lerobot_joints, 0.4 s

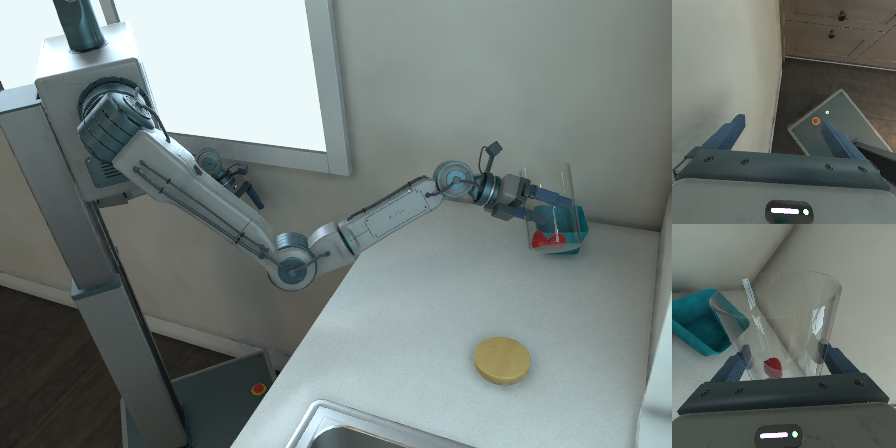R joints 36 19 74 -13 -48 -24, 827 -501 1079, 81 -44 -38, -1 -67 75, 98. L joints -32 3 125 18 -72 138, 308 198 811, 35 -26 -90, -67 -74 -5, 110. Torso joints 857. Camera 171 -1330 1798, 20 79 -57, 94 -33 -12
{"right_j1.pos": 35.6, "right_j2.pos": 18.6, "right_j3.pos": 74.2, "right_j4.pos": -13.1, "right_j5.pos": -48.3, "right_j6.pos": -24.3, "right_grip.pos": 89, "left_j1.pos": -31.6, "left_j2.pos": 3.2, "left_j3.pos": 125.1, "left_j4.pos": 17.7, "left_j5.pos": -72.4, "left_j6.pos": 137.5, "left_grip.pos": 100, "t1.pos": 857.0}

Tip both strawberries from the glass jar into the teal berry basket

{"right_j1.pos": 41.7, "right_j2.pos": 18.9, "right_j3.pos": 60.5, "right_j4.pos": -22.6, "right_j5.pos": -41.1, "right_j6.pos": -29.4, "right_grip.pos": 80, "left_j1.pos": -31.7, "left_j2.pos": 3.3, "left_j3.pos": 125.2, "left_j4.pos": 17.8, "left_j5.pos": -72.2, "left_j6.pos": 137.6, "left_grip.pos": 100, "t1.pos": 857.2}
